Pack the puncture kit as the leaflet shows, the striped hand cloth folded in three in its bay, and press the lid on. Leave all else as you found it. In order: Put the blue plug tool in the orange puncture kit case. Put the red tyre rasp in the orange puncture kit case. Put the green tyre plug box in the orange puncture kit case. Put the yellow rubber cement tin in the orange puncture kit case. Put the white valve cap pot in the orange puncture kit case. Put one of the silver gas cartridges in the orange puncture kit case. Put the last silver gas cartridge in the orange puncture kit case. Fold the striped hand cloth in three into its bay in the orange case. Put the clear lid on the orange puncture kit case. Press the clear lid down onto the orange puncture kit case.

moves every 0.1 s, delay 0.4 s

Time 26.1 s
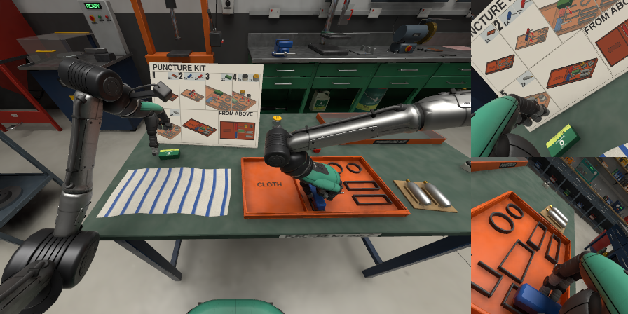C544 R557594312520598495598480499018t515531624i524563626m506564625r490543556l478541551e591515286 L446571344500600500500500400096t515512623i521394624m504394625r487393622l472396602e418585270 E500534

R507505497503500512500
R507506496503500511500
R504505497502500507500
hold
R501505498
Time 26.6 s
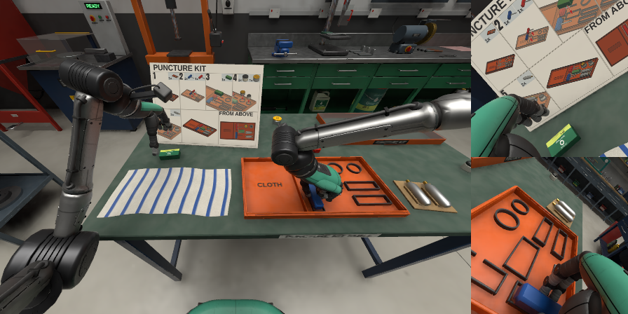C544 R557595313509600499600491498018t515531624i524563626m506564625r490543556l478541551e594513284 L447571344500600500500500400096t515512623i521394624m504394625r487393622l472396602e419585270 E500534

hold
R501504498t504527490i497482493
R501499497
R501494497
R500494497
R500496497
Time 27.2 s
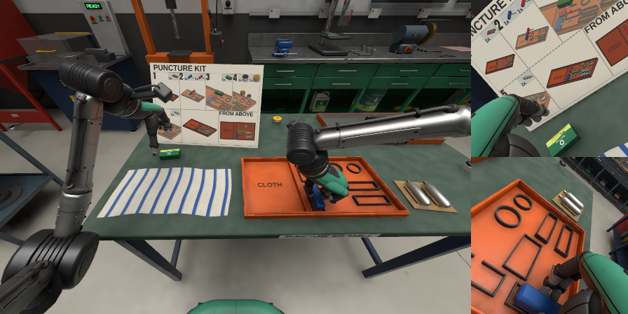C544 R558596313500600502600500498018t515531624i524564626m506564625r490543556l478541551e602514279 L447571344500600500500500400096t515512623i521394624m504394625r487393622l472396602e419585270 E500534

Rt502521493i499487495m500491496r499500499l500501500
Rt502520494i499488496m500492497
R500500501499500500500
R501500503
R501500505499499500500
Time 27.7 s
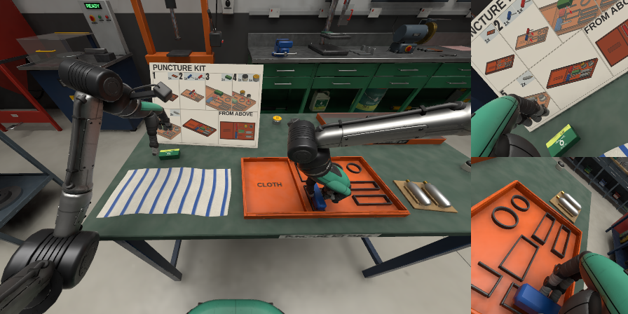C544 R558594311501600501600499498018t515530624i523563626m506563625r490543556l478541551e602513278 L447571344500600500500500400096t515512623i521394624m504394625r487393622l472396602e419585270 E500534

hold
hold
R500500500
hold
R500500500500500499500
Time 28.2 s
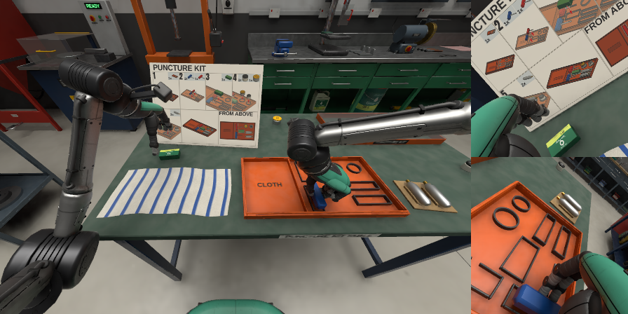C544 R559594313501600500600499499019t515529625i524563625m507564625r489543556l478542551e602514278 L447571344500600500500500400096t515512623i521394624m504394625r487393622l472396602e419585270 E500534

R499499500499500494500
R499500500497501489500
R498501500497501487500
R498502500497500488500e476500515
R498502500498500493500t503522493
R499502500
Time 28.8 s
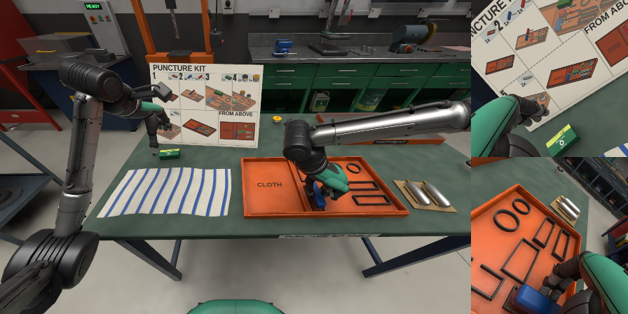C544 R559594313507600498600493499019t515529625i524563625m507564625r489543556l478542551e600514280 L447571344500600500500500400096t515512623i521394624m504394625r487393622l472396602e419585270 E500534

R499500501
R498500502
R498500503
R498501503501500502500
R500502502502500506500t504523493i498488496m499491496
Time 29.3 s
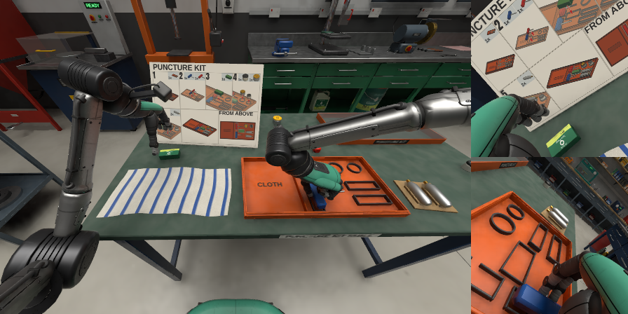C544 R558595313520598495598480499019t515529625i524563625m507564625r489543556l478542551e591513286 L447571344500600500500500400096t515512623i521394624m504394625r487393622l472396602e419585270 E500534

R504504500503500511500t505526491i497486495m499489495
R506504499504500513500t505528489i497485494m499488494
R506504499504500512500t505530488i497484494
R504503499i498484494
R502501500
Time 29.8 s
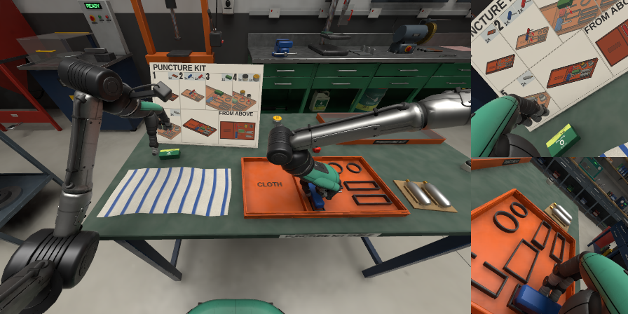C544 R558596314514599496599485499019t514530625i524563625m506564625r489543556l478542551e592514285 L447571344500600500500500400096t515512623i521394624m504394625r487393622l472396602e419585271 E500534

R501501500500500500500
hold
Rt504523492i498488496m500491496
Rt501508498i499496499m500497499
Rt500499500i500501500m500501500
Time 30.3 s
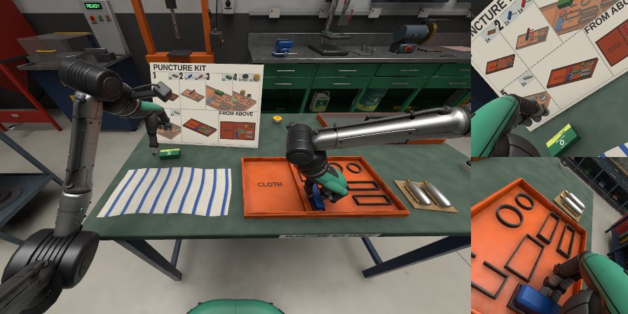C544 R559597313501600500600499498018t515530625i524562625m506563624r489543556l478542551e601515279 L447571344500600500500500400096t515512623i521394624m504394625r487393622l472396602e419585271 E500534

Rt500499500i500501500m500501500
Rt500499500i500502500m500502500
Rt500499500i500503500m500503500
Rt500495499i500506500m500507500r500499501l500499501
Rt501495499i500507500m500508500r500499502l501497503
Ri500507500m500506501r500498506l501497506
Rt501500500m500502501r500499504l501499504
R500498500i500503500r501497504l500500502
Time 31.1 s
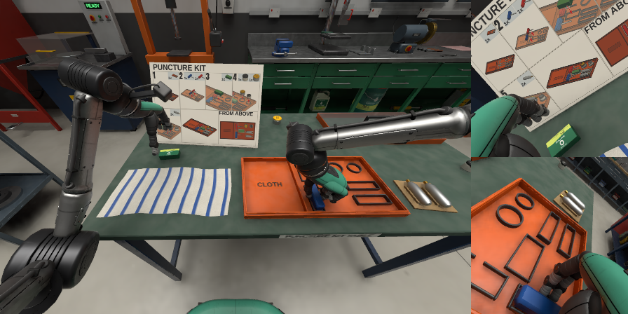C544 R559597313501600500600499498024t514526625i524565625m506565624r489543556l478542551e601515279 L447571344500600500500500400096t515512623i521394624m504394625r487393622l472396602e419585270 E500534

R500487500r501498503l500500502
R500475501i500500501r500499503e502486493
R502468505i500497500m500498500
R504468512t500501500i500499500m500499500r500501503l501500503
R510477530t500499500i500499500r500500502l501500502
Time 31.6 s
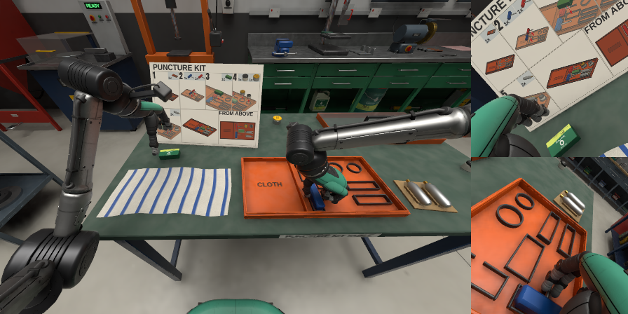C544 R559597313501600500600499498035t515523624i524573625m506573625r490540561l478539556e601515279 L447571344500600500500500400096t515512623i521394624m504394625r487393622l472396602e419585270 E500534

R516488547500501501500t500498500i500501500m500501500r500501501
R520497555e489502510
R520501557t500498500i500501500m500502500e484503514
R521503555m500501500e484507515
R522504553501501500500t500498500i500501500m500501500e482509516
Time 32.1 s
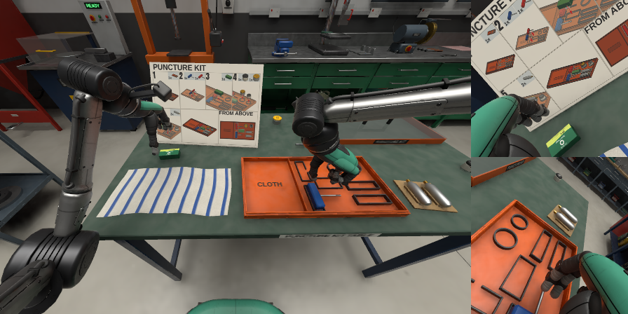C544 R561583320501600500600499498033t515523624i524572625m506571625r490540566l479539559e602509276 L447570344500600500500500400096t515512623i521394624m504394625r487393622l472396602e419585271 E500534

R521503553i500501500
R520503553i500501500m500501500
R517502548i500501500
R513502538502500500500
R507501521
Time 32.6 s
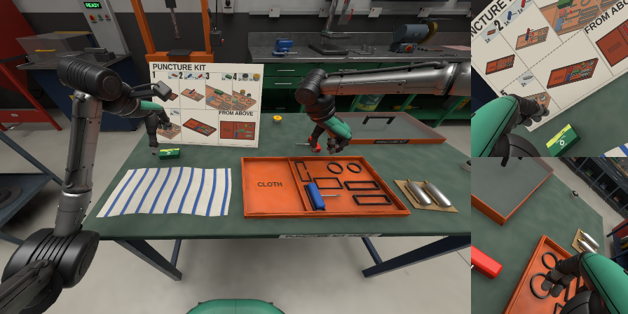C544 R572583349500600499600500497037t515521624i524573626m506573625r490540566l479539559e594512283 L447570344500600500500500400096t515512623i521394624m504394625r487393622l472396602e419585271 E500534

R503501507
hold
hold
hold
hold
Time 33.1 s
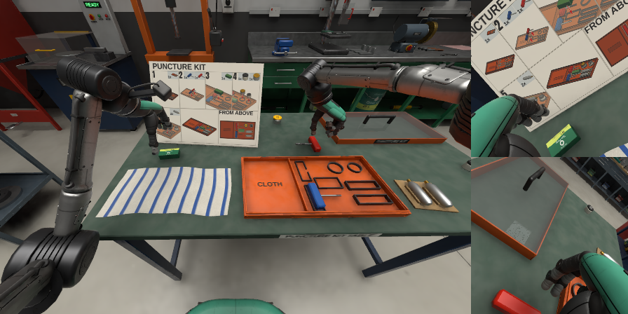C544 R580583370499600500600501496040t515520624i524574626m506574625r490540566l479539559e582519291 L447570344500600500500500400096t515512623i521394624m504394625r487393622l472396602e419584270 E500534

R500511499500499500500
R500522497
R500526497500499499500e499508502
R499524499500499499500
R498519500500499500500
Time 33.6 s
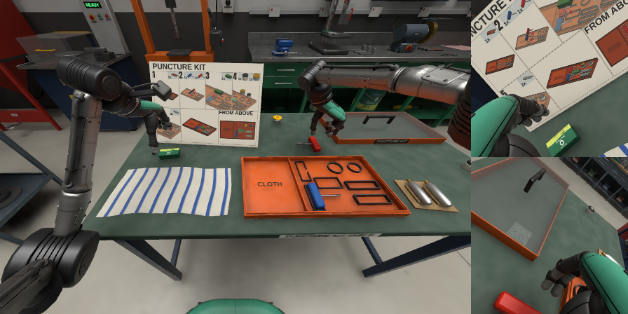C544 R580584370499600501600501496040t515520624i524574626m506574625r490540566l479539559e582520291 L447570344500600500500500400096t515512623i521394624m504394625r487393622l472396602e419584270 E500534

R499516499
R500508500
R500503500
hold
Rt500502500i500497500m500497500
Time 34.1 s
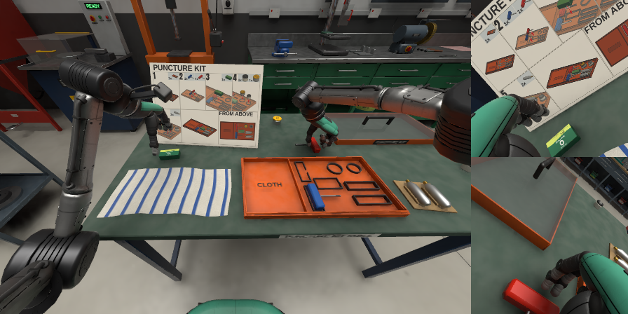C544 R580597370500600500600500498040t515520624i524574626m506574625r490540566l479539559e582525293 L447571344500600500500500400096t515512623i521394624m504394625r487393622l472396602e419585270 E500534

Rt500505500i500494500m500495500
Rm500495500
Rt500504500i500494500m500495500
Rt500503500i500494500m500495500
Rt500503500i500494500m500495500
Rt500503500i500494500m500495500
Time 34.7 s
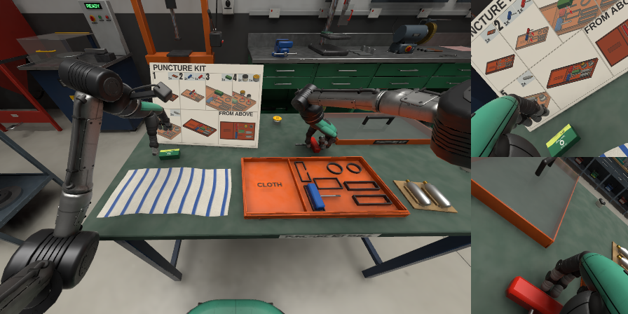C544 R580598370500600500600500498035t515521624i524571626m506572625r490540566l479539559e582526293 L447571344500600500500500400096t515512623i521394624m504394625r487393622l472396602e419585270 E500534

Rt500504500i500494500m500495500
Rt500499500i500499499m500494499
Rt500506498i499495498m500497498
Rt501518495i498491497m500493497r500500498l500500498
Rt503530490i498486496m500490495r500500497
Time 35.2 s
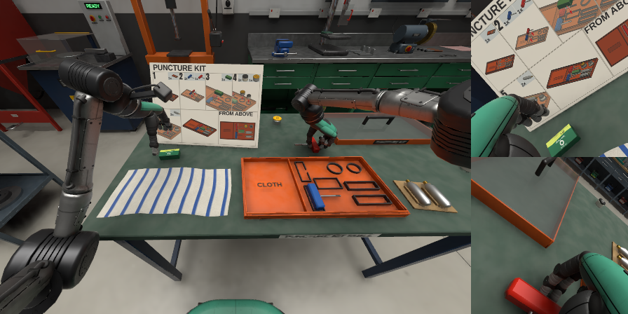C544 R580598370500600500600500498022t515526624i524563626m506564626r490540566l479539559e582526293 L447571344500600500500500400096t515512623i521394624m504394625r487393622l472396602e419585270 E500534

Rt503530489i498485495m499488494l501500497
R500498499t503530489i497484494m499486494r500500497
R500491499r500500497l501501498
R500483499l500500498
R500476500r500500497l500500498
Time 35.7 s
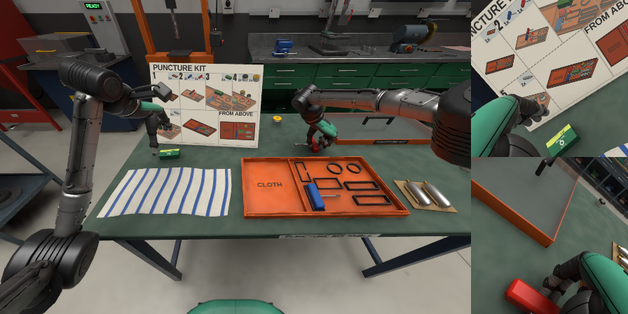C544 R580599370500600500600500498019t515528624i524561626m507562625r490540564l479539558e582526293 L447571344500600500500500400096t515512623i521394624m504394625r487393622l472396602e419585270 E500534

R501474500
R501475500r500501497l500501498
R501478500e500489498
R500487500e498491499
R500495499r499501499l500501498
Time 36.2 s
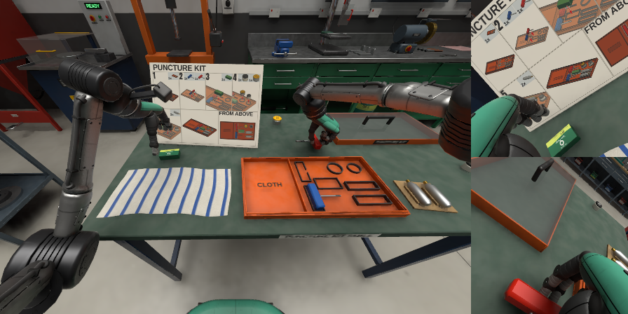C544 R580592370500600500600500498018t515528624i523561626m506561625r490540560l479539554e583523292 L447571344500600500500500400096t515512623i521394624m504394625r487393622l472396602e419585270 E500534

hold
hold
Rr500501499
hold
R498499498500493500500
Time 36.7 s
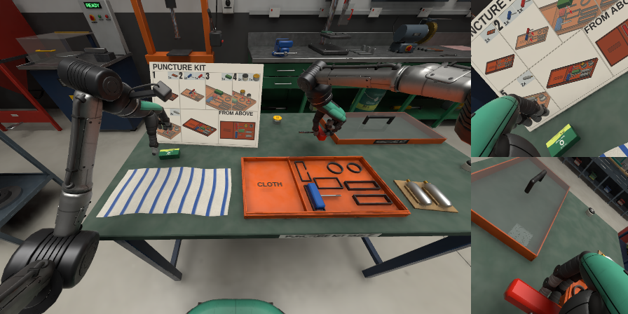C544 R580583370500600500600500498018t515528624i523561626m506561625r490541557l479541552e583518291 L447570344500600500500500400096t515512623i521394624m504394625r487393622l472396602e419585270 E500534

R495499493500479500500
R493499489500469500500
R491500488500465500500e536495479
R490500488500464501500e535500477
R490499488500464501500
R491498488500464500500
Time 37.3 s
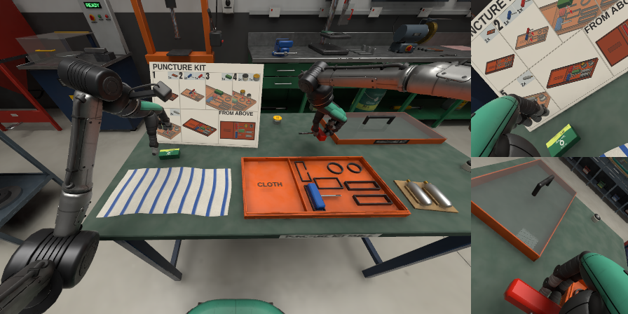C544 R579583368500600500599500512018t515528624i523561626m506561625r490542556l478541551e587516288 L447571344500600500500500400096t515512623i521394624m504394625r487393622l472396602e419585270 E500534

R491500488500464500500
R491500489500464501500e525505475
R490500490500464501500e522505476
R490501490500464501500e518506479
R491500490500464501500e517507479
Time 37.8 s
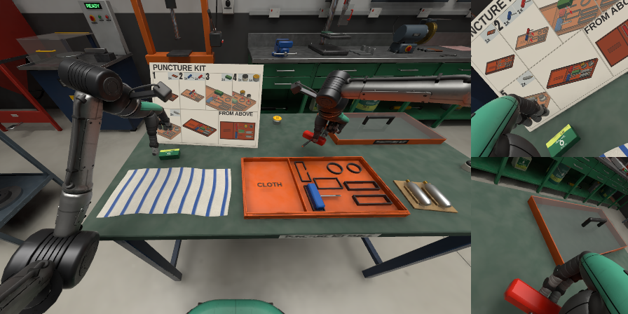C544 R574584362500600500571500571018t515528624i523561626m506561625r490542556l478541551e605516276 L447571344500600500500500400096t515512623i521394624m504394625r487393622l472396602e419585270 E500534

R492501489500464501500e515509481
R492500489500464501500e511508485
R492500489500464501500
R492500490499464501500
R491500490499464501500
